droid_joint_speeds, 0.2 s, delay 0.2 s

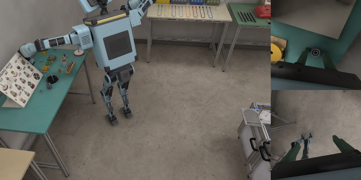R joints -11 117 19 135 98 -64 54, 329 -332 992, 0 1 -100, 0 -100 -1, 110. L joints 100 77 -115 55 -72 62 -59, 376 718 833, -1 1 -100, 55 84 0, 46. Torso joints 466. Base. Camera -1553 716 2107, 61 -38 -70, -54 -84 -2

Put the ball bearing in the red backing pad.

[-0.01, 0.01, 0.00, -0.01, 0.00, 0.00, 0.00, 0.00, -0.01, -0.01, 0.00, -0.02, 0.01, 0.00, -0.01, 0.95, 0.000, 0.000, 0.000, 0.00]
